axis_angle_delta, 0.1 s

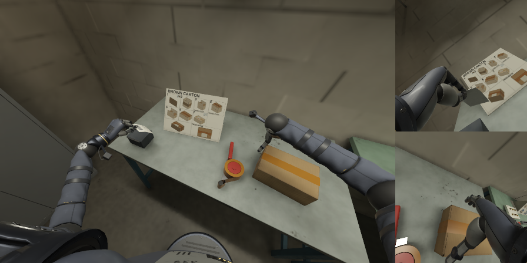R 586 -267 986, -6 1 -100, 73 -68 -5, 96, tips 15 -31 112, 21 123 112, 4 124 113, -12 125 110, -29 120 89. L 568 416 1011, 71 -33 -62, -56 26 -79, 0, tips 15 -39 124, 17 -49 125, 6 -45 62, -10 -43 56, -22 -42 51. Base. Head 9 47. Camera 130 11 1512, 67 11 -73, 16 -99 0

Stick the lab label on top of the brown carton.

right position: 0.0 0.0 0.1; rotation: 0.05 -0.99 0.14 0.1; thumb: -0.1 0.0 0.0; index: 0.0 0.1 0.0; middle: 0.0 0.0 0.0; ring: 0.0 0.0 0.0; little: 0.1 0.0 0.0
left position: 0.0 0.0 0.0; rotation: -0.54 -0.84 -0.07 0.1; thumb: 0.3 -1.0 -0.3; index: 0.1 0.7 -0.2; middle: 0.0 0.0 0.0; ring: 0.0 0.1 0.0; little: 0.0 0.0 0.0
base: -3.3 0.2 -6.6
